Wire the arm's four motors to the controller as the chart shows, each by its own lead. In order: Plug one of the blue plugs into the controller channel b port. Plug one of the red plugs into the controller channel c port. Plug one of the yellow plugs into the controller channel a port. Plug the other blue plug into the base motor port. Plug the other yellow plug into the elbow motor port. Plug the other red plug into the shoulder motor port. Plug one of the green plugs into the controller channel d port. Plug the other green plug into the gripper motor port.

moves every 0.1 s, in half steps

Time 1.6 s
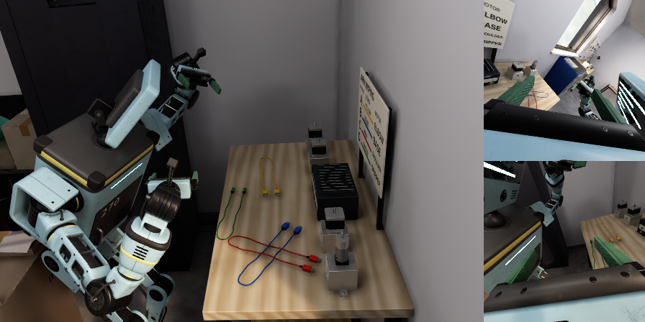C529 R440656521497518598600504502110e396708456 L460618594541517411420460455110e426659701

hold
B505500500
B517500500
B533500500
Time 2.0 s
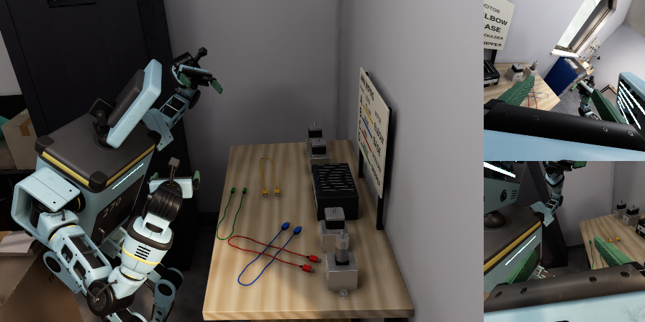C529 R443656520497519598600504502110e399708455 L463617593542517411420461455110e428659700

B546500500
B552500500
B551500500
B542500500
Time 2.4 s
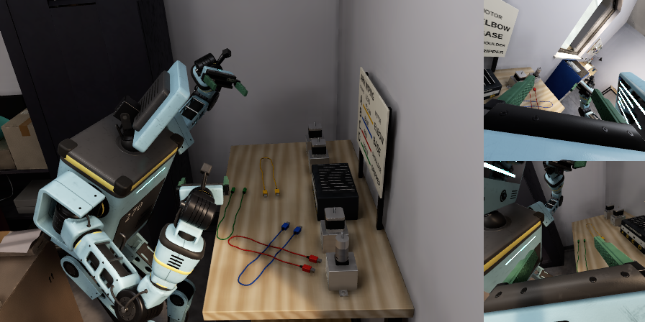C529 R465657510497518598600505502110e418708447 L485618584541517411420460455110e448659692

B529500500
B513500500
hold
hold
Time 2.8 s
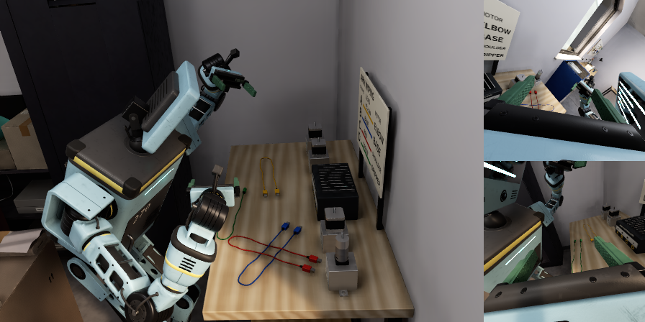C529 R469656509497518598600504502110e426708444 L490617582541517411420460455110e455659688

hold
hold
hold
hold
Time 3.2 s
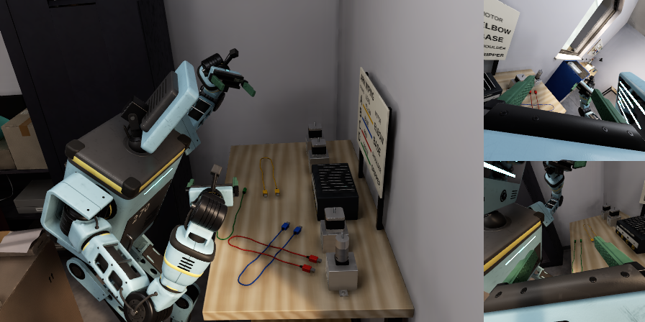C529 R469656509497518598600505502110e425708444 L489618582541517411420460455110e455659689

hold
L509508506497498504460
L523520510495496507460
L537536519490494512460
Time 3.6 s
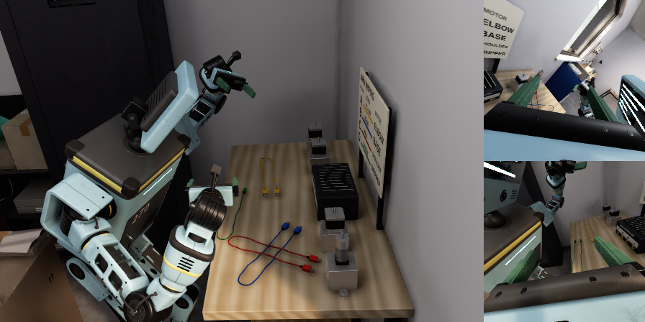C529 R469656509497518598600505502110e425708444 L493620583543516411422456455084e456662689

L550550525485492518468
L562568527479488525500
L571584525476484532500
L576596519475482536500
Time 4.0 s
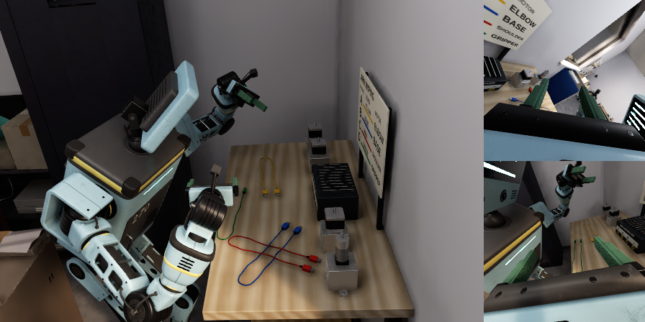C529 R469656509497518598600505502110e425708444 L507636589548511413438434457060e462685685

L573604511475480538500
L567610500479478541500
L563614489482476544500
L559612476488474547500
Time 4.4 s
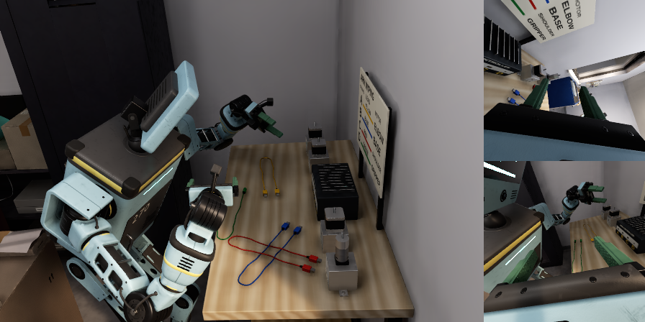C529 R469656509497518598600504502110e425708444 L521660587558515420470413461060e460703681

L553606465494474546500
L539582464502478537500e520436516
L528558468507484530500e534438502
L523548474508486526500e544478479
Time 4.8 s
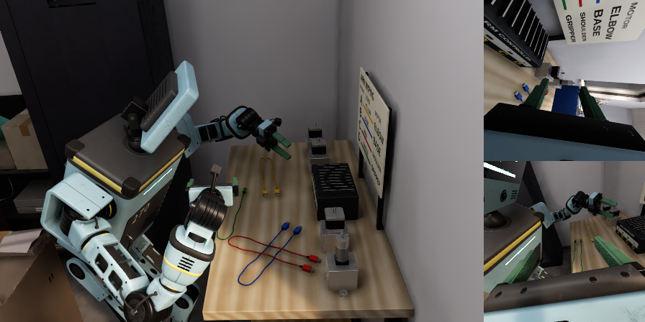C529 R469656509497518598600504502110e425708444 L529677580563533430500410457060e464695682

L523546472510484524500e557526453
L524548468518482525500e575548422
L523546463522480526500e581538409
L521548461528478527500e582516405
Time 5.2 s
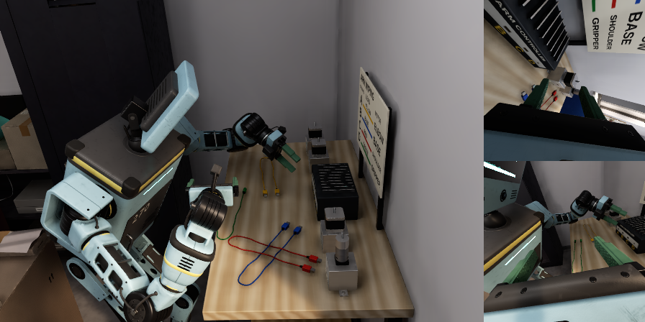C529 R469656509497518598600505502110e425708444 L534688573564553445523418448060e478702667

L520548465536476527500e580492402
L516546466540474525500e575482397
L508548465542474526500e566468400
L495554457544478526500e557454404
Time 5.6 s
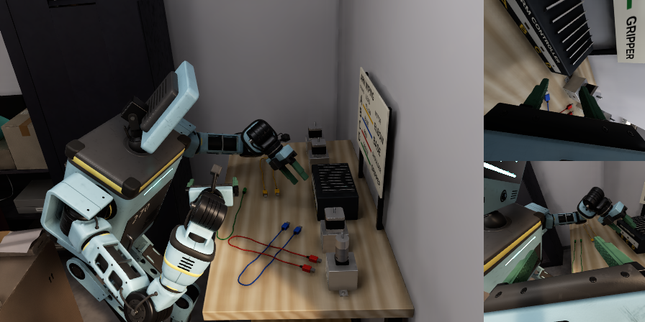C529 R469656509497518598600505502110e425708444 L537698565559577477549443434060e494698645

L481560446546482528500e550446401
L463568435546484528500e543444392
L446572428546488528500e533444384
L440564439543486524500e521442390
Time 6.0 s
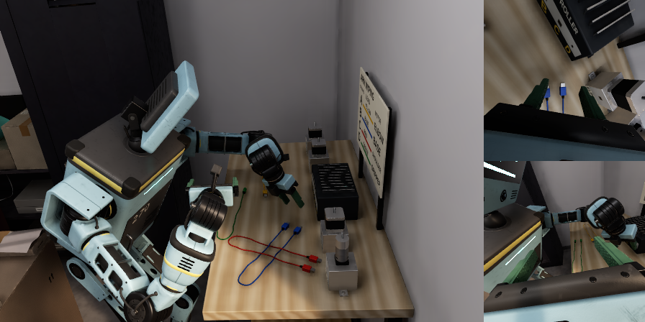C529 R469656509497518598600505502110e425708444 L528713551542590513565480427060e503686621

L446550462540480517500e511434400
L460534485535476510500e504434421
L480516499524476502500e499442447
L493506505515482497500e498460467
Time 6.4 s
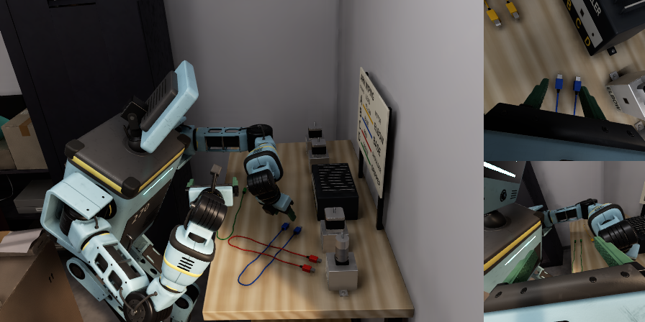C529 R469656509497518598600505502110e425708444 L522719549534585540578499437060e504673604

L497500508509488497500e499476484
L499500506506492499500e498482487
L500500502504494499500
Le499490496
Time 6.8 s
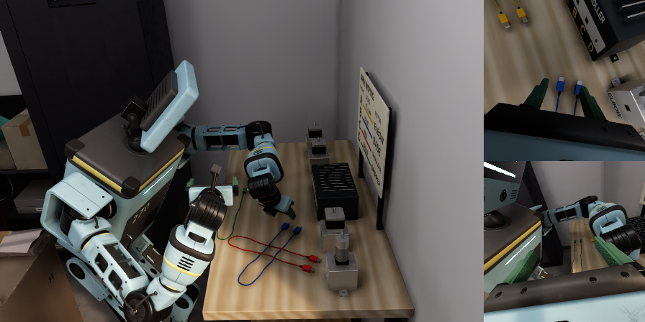C529 R469656509497518598600504502110e425707444 L521719549532583545581500442060e504668601

hold
hold
hold
hold
L500510502500500500474e500498500
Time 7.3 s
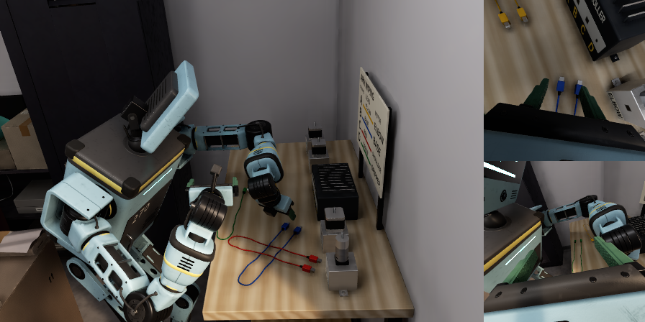C529 R469656509497518598600505502110e425708444 L521719549532583545581500442060e504668601

L499520504500498500500e500496500
L499532506500496500500e500494502
L499540508500496500500e499492496
L499538506500496500500e499492496
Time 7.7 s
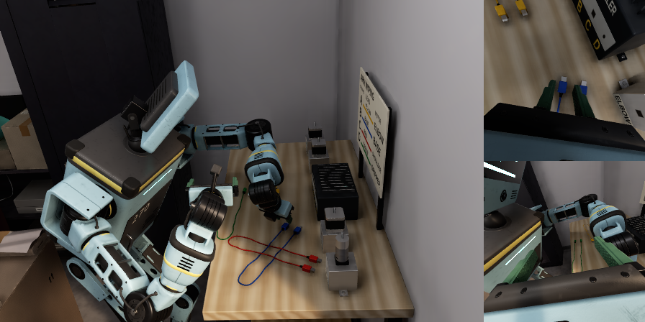C529 R469656509497518598600504502110e425708444 L521726551532583546583500444034e504667601

L500534502e499492496
L500528502e499492494
L500518500e499494496
L500510500e499494496
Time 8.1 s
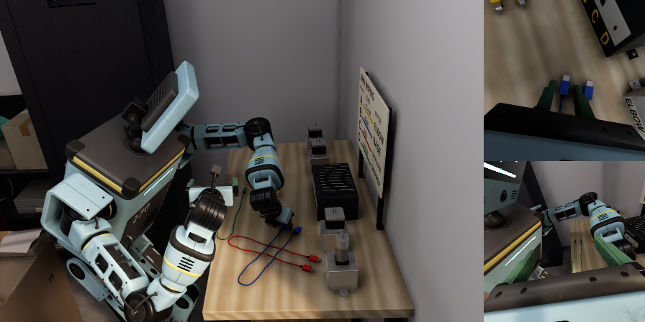C529 R469656509497518598600505502110e425708444 L521732551531583546583500445034e503665599

L500504500e500500500
Le500500500
L500500500500500500466
hold
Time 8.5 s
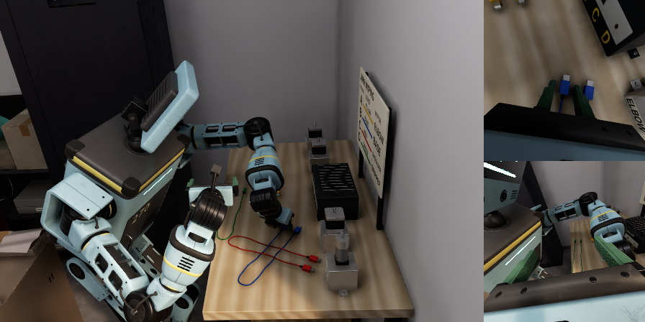C529 R469656509497518598600504502110e425708444 L521732551531583546583500445031e503665599

hold
hold
hold
hold
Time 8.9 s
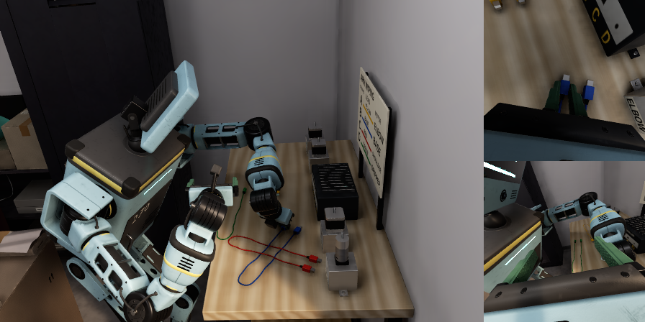C529 R469656509497518598600505502110e425708444 L521732551531583547583500445017e503665599

L502488500500506500500
L503476505500514500500e499472508
L506466513500522500500e498452524
L511460528500530500500e498454546
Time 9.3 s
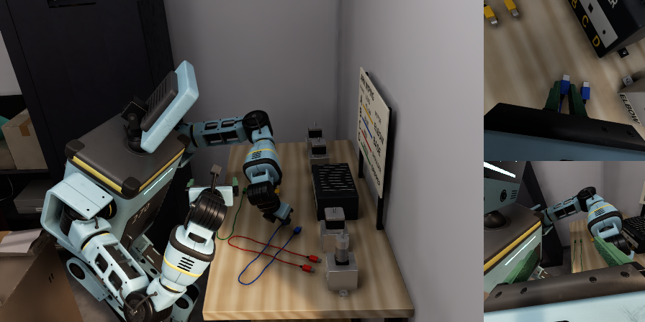C529 R469656509497518598600504502110e425708444 L522727553537583542575500434017e503659602

L521460552500540500500e498458583
L529464576500548500500
L531470591500552500500
L532478595500554500500
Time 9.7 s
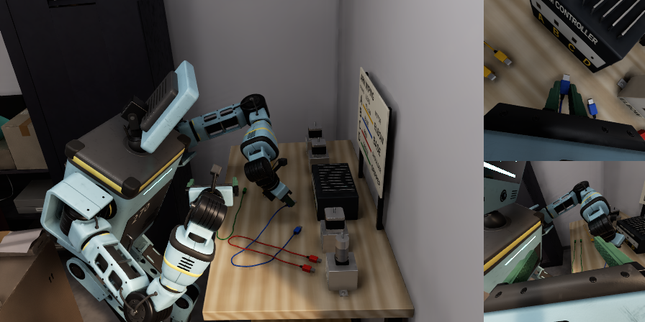C529 R469656509497518598600504502110e425708444 L528720570549583526546500411017e502652625

L532490595500554500500
L530496593502552498500
L530502586502548498500
L530506572500542500500
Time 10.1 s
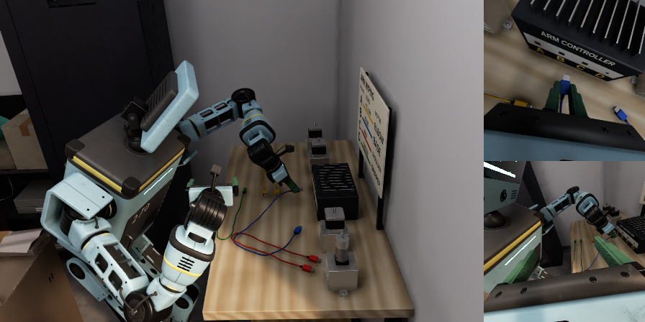C529 R469656509497518598600504502110e425708444 L535719589556583506510500401017e491656656

L532510550500532500500
L532510528500524500500
L526508513500514500500
L520506503500506500500
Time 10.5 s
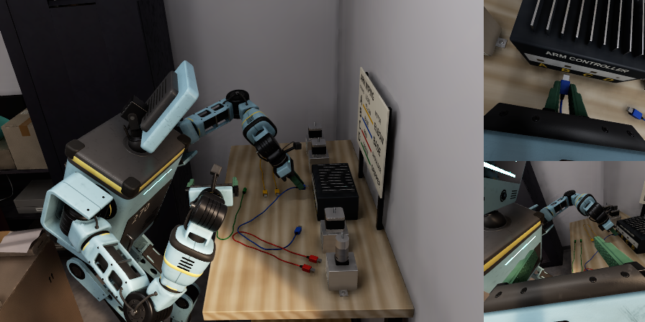C529 R469656509497518598600505502110e425708444 L541721595556583497495500400017e485661667

L512504500
L507502497500502500500
L502500498
hold
hold
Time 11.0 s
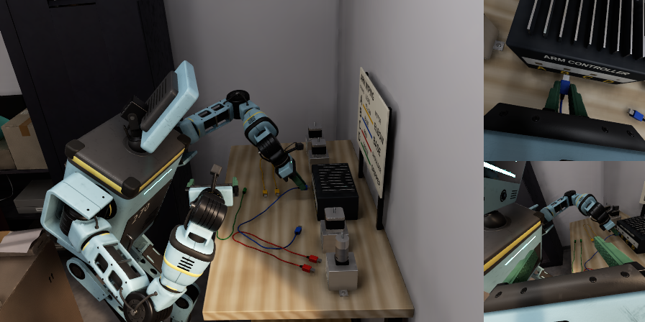C529 R469656509497518598600505502110e425708444 L542722594556583496493500400017e485661666

L508500499500498502500
L516502499
L519502497502498502500
L518502499
